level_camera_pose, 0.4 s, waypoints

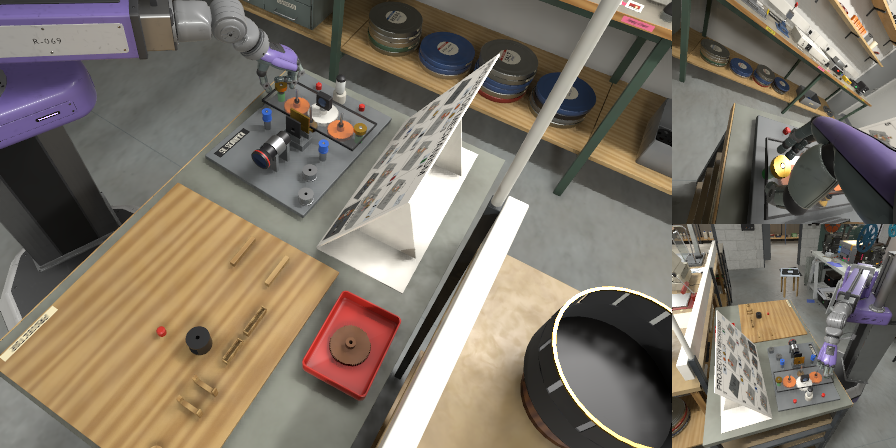R -82 780 914, -1 100 -1, 89 2 45, 40, tips 15 20 122, 24 75 123, 6 75 123, -9 31 78, -18 32 70. Base. Camera 842, 5 83 56, 100 -6 0
R480695478499600499589502545040t500500500i500500500m500500500r500500500l500500500 B500500500

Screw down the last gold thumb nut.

R480695479500600500520500598029t500506500i500496500m500495500r500500499l500500501
